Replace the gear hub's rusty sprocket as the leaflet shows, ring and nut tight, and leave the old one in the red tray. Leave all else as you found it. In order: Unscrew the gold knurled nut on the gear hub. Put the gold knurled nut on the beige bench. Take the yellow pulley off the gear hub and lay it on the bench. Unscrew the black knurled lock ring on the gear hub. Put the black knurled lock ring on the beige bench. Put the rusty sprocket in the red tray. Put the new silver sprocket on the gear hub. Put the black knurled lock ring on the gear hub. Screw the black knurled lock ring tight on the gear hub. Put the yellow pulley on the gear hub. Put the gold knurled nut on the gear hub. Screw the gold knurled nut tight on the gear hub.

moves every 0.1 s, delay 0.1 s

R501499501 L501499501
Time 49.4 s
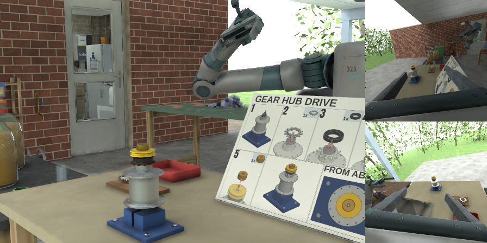C507 R535484566470538413420540545128e523515678 L587508434417510555555497583128e685555447

B504501505
B513502517
B524504534
B535507548
B543510559
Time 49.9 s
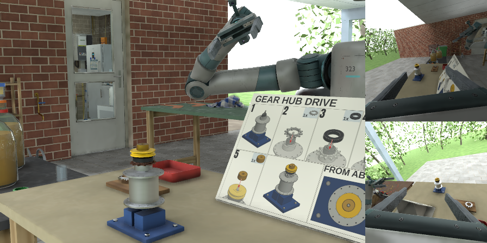C507 R532484547478538410416540537128e509515657 L596508421413511547547497588128e692555442

B548511566
B548511567
B545510564
B540508556
B531506544
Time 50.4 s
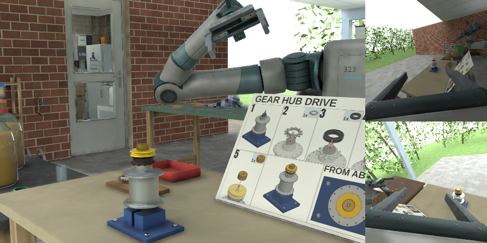C507 R533485495500538408410540517128e484515597 L625508387404510525525496597128e713555432

B520504529
B509502513
hold
hold
hold
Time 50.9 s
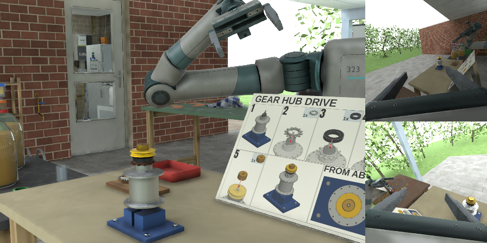C507 R535484485505538408409540512128e481515584 L633508382403510520520497598128e719555430

hold
hold
hold
hold
R493505498505500500488
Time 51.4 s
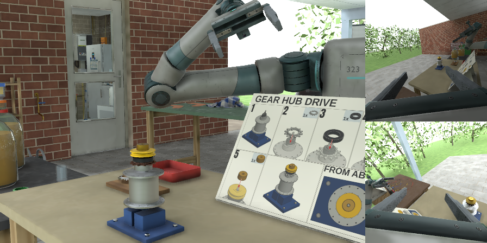C507 R535484484505538408409540512128e481515584 L633508382403510520520496598128e718555430

R485511494510500500475
R474519489516500500500
R465525486519501500488
R460528485522501500500
R458529485522501501488
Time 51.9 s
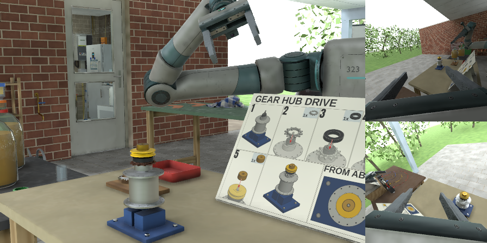C507 R525491480505555417409537520091e481514581 L633508382403510520520496598128e718555430

R459529484523501501500
R460529484523501501487
R460528484523501501500e502484473
R459527485522502501488e502478477
R458528487522502502500e502472481 Le497500499
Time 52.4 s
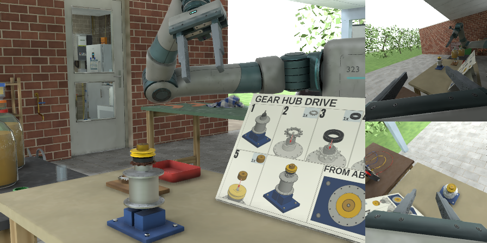C507 R505506472504582443409527533054e482508568 L633508382403510520520496598128e718555430

R458528487522502502500e503468480 Le497500499
R458528487522502502500e505467476
R459529486522502502500e508466470
R461531487522502502500e511468466
R463532490522502502500e513471463
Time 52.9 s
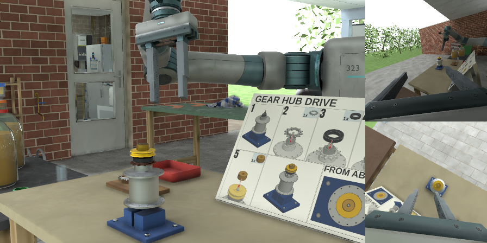C507 R488519465503597475410513541054e484494558 L633508382403510520520496598128e718555430

R469530494521502502500e515474462
R478528498519501502500e515481464
R487523501513501502500e511489475
R494517502e505495487
R498509502502501502500
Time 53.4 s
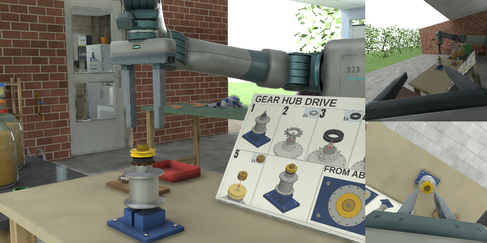C507 R478531464501600500410501544054e489486546 L633508381403510520520496598128e718555430

R500504502
hold
hold
hold
hold
hold
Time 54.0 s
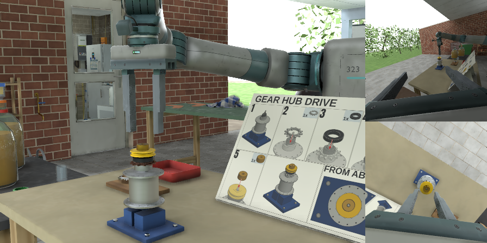C507 R478532464500600500411500545054e489486546 L633508382403510520520496598128e718555430

R501498502
hold
L500499501
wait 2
R499505499
R499511497500500500492
R498516496
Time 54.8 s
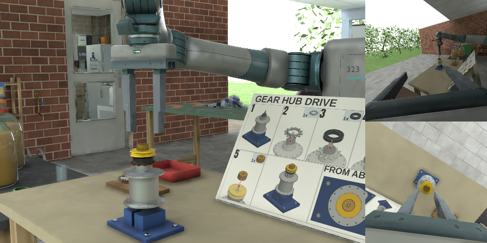C507 R478533464500600500411500545054e489487546 L633508382403510520520496598128e718555430

R499516496
R499512498
R500508499
R500504501
hold
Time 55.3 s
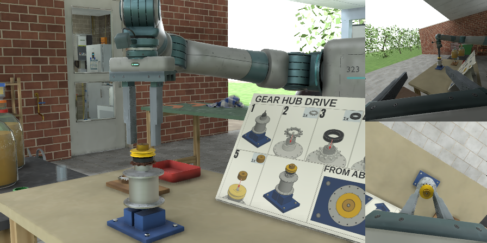C507 R478539462500600500411500545046e489489545 L633508382403510520520496598128e718555430

hold
R500499501500500500460
R500499501500500500460
R501499501500500500472
hold
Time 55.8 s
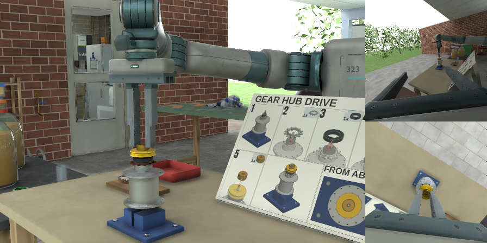C507 R477539462500600500411500545025e489489545 L633508382403510520520496598128e718555430

R502499500500496499500
R502499500500477499500
R502499501500455499500
R502499501499439499500
R502499501499433499500
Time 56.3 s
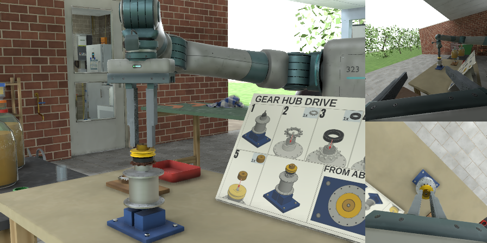C507 R477539462500600500400500505025e489490545 L633508382403510520520496598128e718555430

R502499500500431499500
R502499500500431499500
R503499500500432500500
R503499500500432499500
R503499501500432499500
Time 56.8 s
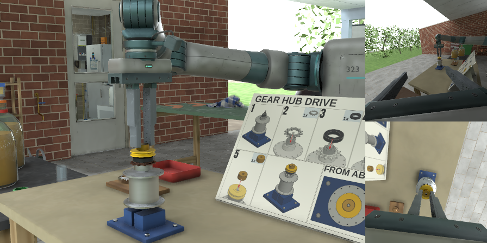C507 R477539462499600500436500423025e489490545 L633508382403510520520496598128e718555430

R503499501500432499500
R503499501500432499500
R503499501500431499500
R503499501501431500500e502499496
R503499502501432500500
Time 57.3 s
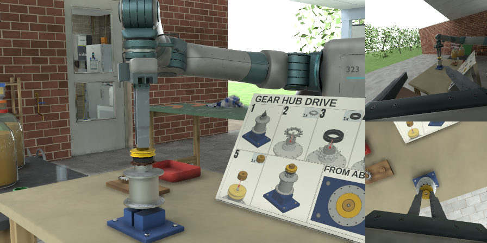C507 R477539462500600500532500405025e488491545 L633508382403510520520496598128e718555430

R503499502501432500500
R503499502501435499500
R503499503501453499500
R503499503501474500514
R502499503500490500512
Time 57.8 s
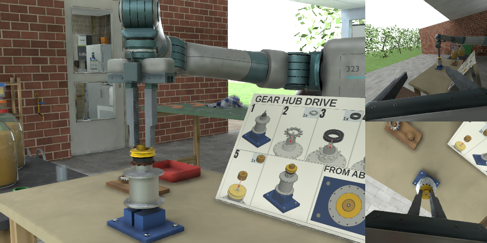C507 R478539462500600500595500468039e488491545 L633508382403510520520496598128e718555430

R501499502500501500500
R500500501500522499500
R500500500500544499500
R500500500500559500500
R500499501500565500500
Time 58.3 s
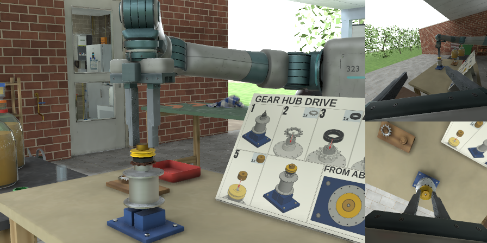C507 R478539462500600500575500434037e489491544 L633508382403510520520496598128e718555430

R501499501500567500500
R500499502500567500500e501498498
R500499502500567500500
R500499502500567500500
R501499501500567500500
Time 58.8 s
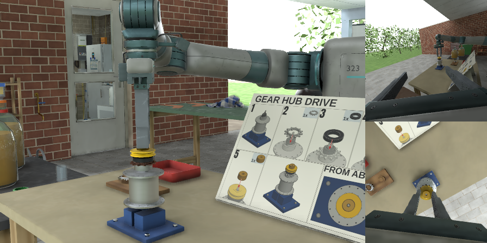C507 R478539462500600500493500400037e489490545 L633508382403510520520496598128e718555430

R501500501500567500500
R501500501500567500500
R500500501500567500500
R500499501499567500500
R500499501500567500500e502496499
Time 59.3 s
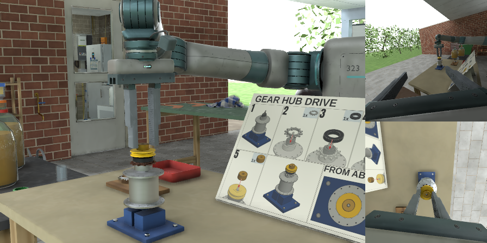C507 R478539462500600500407501463037e489491544 L633508382403510520520496598128e718555431

R500499501500567500500
R500498501500567500500
R500498501500567501500
R500499502500567501500
R500500502500567500500
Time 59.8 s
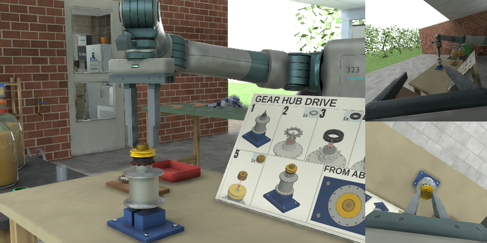C507 R478539462500600500420500560037e489489545 L633508382403510520520496598128e718555430

R500500502500566500500
R501499501500566500500
R501499501500567500500
R501499501500567500500
R500499501500567500500
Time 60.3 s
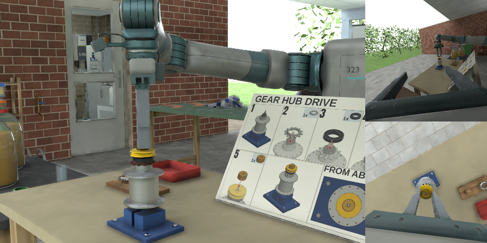C507 R478539462500600500498500600037e489489545 L633508382403510520520496598128e718555430

R500499501500567500500
R500499501500567500500
R501499502500567500500
R501499502500563500500
R501499502500544500500
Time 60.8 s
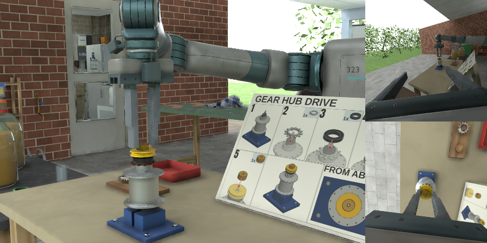C507 R478539462500600500589500546037e489489545 L633508382403510520520496598128e718555430

R500499501500523500500
R500499501
hold
hold
R501499501500499500464
hold
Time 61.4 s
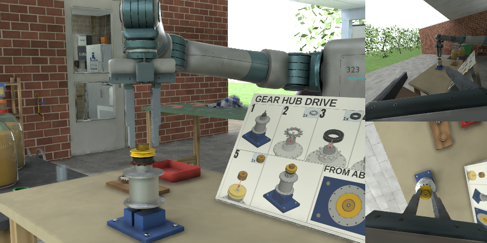C507 R478539462500600500596500527037e489489545 L633508382403510520520496598128e718555430

R500499501500500500500
hold
R502499502500496500500
R502499502500477500500
R502499502500456499500e501500497
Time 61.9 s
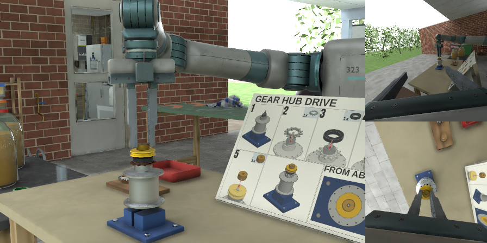C507 R477539462500600500595501530025e489489545 L633508382403510520520496598128e718555430

R502499502500441499500
R502499502500435500500
R502499502500433500500
R502499502500432500500
R501499502500432500500
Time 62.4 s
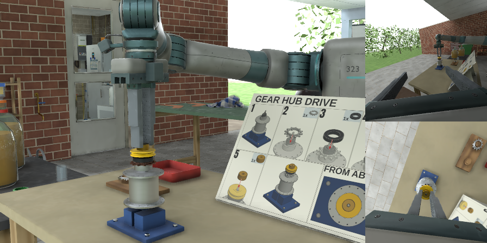C507 R477539462500600500537501593025e488489545 L633508382403510520520496598128e718555430

R501499502500432500500
R501499502500432500500
R501499502500432500500
R501499501500432500500
R501499501501433500500
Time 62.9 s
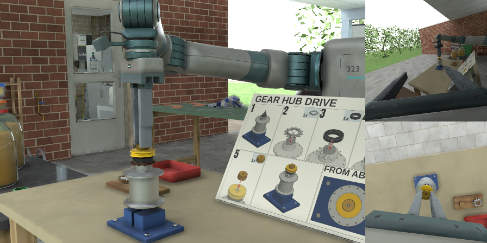C507 R477539462500600499449500586025e488490545 L633508382403510520520496598128e718555430

R500499501500433500500
R500499501500433500500
R500499501500433500500e502498496
R500499501500433500500
R499499501500433500500
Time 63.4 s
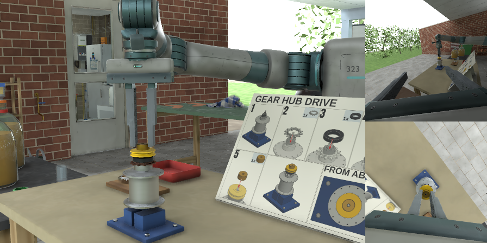C507 R477539462500600500400500491025e489490545 L633508382403510520520496598128e718555430

R499499501500433500500
R499498501500434500500
R499499501500434500500
R500499501500434500500
R500499501499433500500
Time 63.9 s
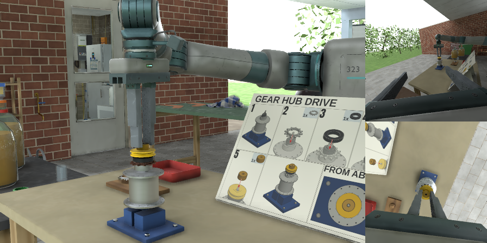C507 R477539462500600500455501411025e489490544 L633508382403510520520496598128e718555430

R500499501499433500500
R500499501500433500500
R500499501500433500500
R500498501499433500500
R500498501499433500500
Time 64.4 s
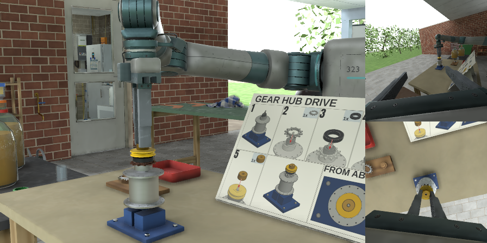C507 R477539462500600501552500415025e489491544 L633508382403510520520496598128e718555430

R500498501499437500500
R500498501499455500500
R500498501500475500514
R500498501500491500511
hold
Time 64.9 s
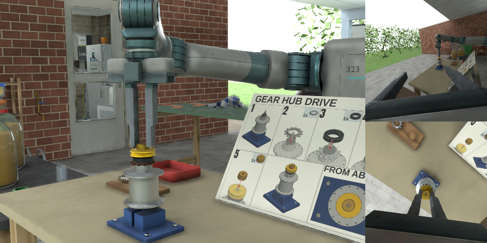C507 R477539462500600500595500469039e489491544 L633508382403510520520496598128e718555430

hold
R500500501499504500500
R500500502499523500500
R501500502500544500500e501498499
R501499502500559500500
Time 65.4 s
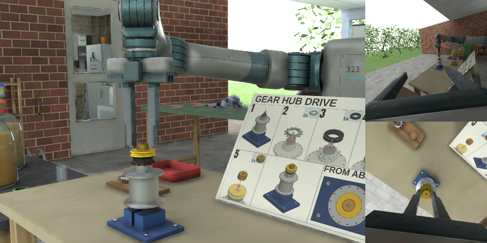C507 R477539462500600500590500456036e489491544 L633508382403510520520496598128e718555430

R501499501500565500500
R500500501500567500500
R500500501500567500500
R500500501500567500500
R500499501499567500500
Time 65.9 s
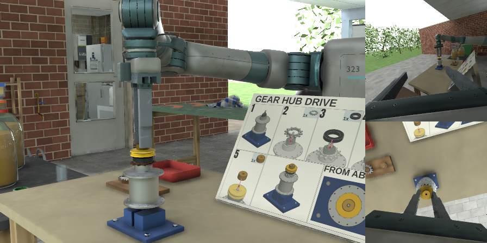C507 R477539462500600501513501401036e489490544 L633508382403510520520496598128e718555430

R500499501499567500500
R500499501500567500500
R501500501500567500500e502497497
R501500501500567500500
R501499502499567500500
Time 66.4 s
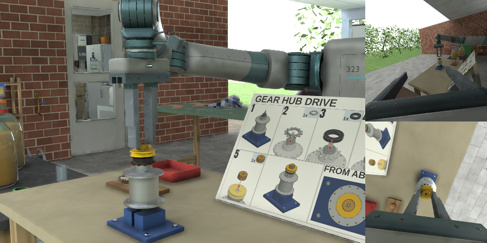C507 R477539462500600500429500429036e489490544 L633508382403510520520496598128e718555430

R500498502499566500500
R500499502500566500500
R500500501500567500500
R500500501500567500500
R500500501500567500500
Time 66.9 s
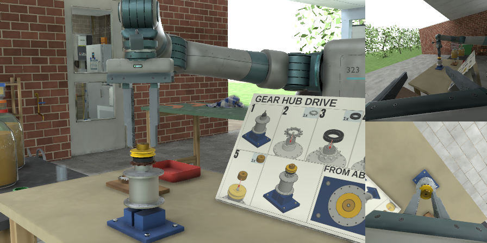C507 R477539462500600500405500533036e489490545 L633508382403510520520496598128e718555430

R500499501500567500500
R500500501500567500500
R500500501500567500500
R500500501500567500500
R500499502500567500500
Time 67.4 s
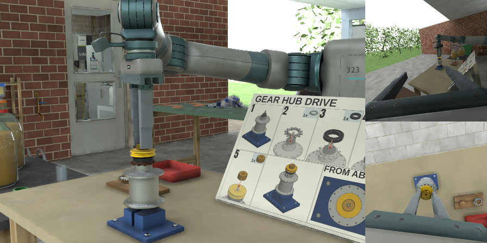C507 R477540462500600500478500598036e489490545 L633508382403510520520496598128e718555430

R501499501500567500500e501498498
R501499501500567500500
R501500501500567500500
R500500501500567500500
R500500501500563500500
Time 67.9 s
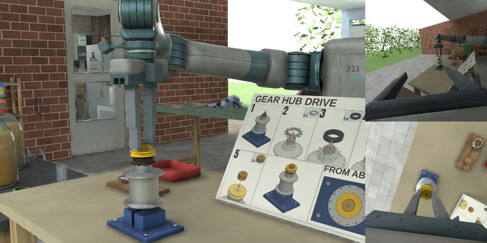C507 R477540462500600500572500570036e489489545 L633508382403510520520496598128e718555430

R500499501500544500500
hold
R501499501500507500500
hold
hold
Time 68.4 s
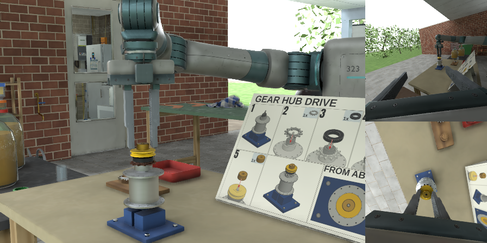C507 R477540462500600500596500527036e489489545 L633508382403510520520496598128e718555430

R500499501500500500464
hold
hold
hold
R500499502500496500500
R500499502500477500500
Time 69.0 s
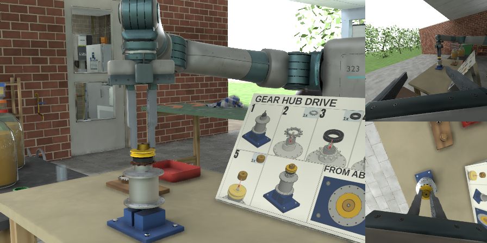C507 R477540462500600500596500527025e489489545 L633508382403510520520496598128e718555430

R500499502500456500500
R500499502500441500500
R500499502500435500500
R500499502500434500500
R501499502500434500500e502497497
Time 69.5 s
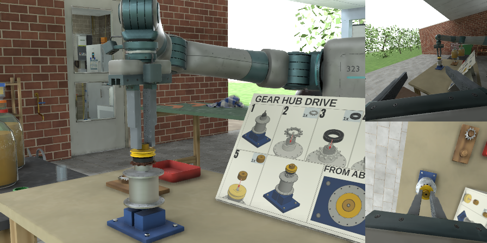C507 R477540462500600500554500584025e489490545 L633508382403510520520496598128e718555430

R501499502500433500500
R500499502500433500500
R500499502500433500500
R501499502500433500500
R500499502500433500500
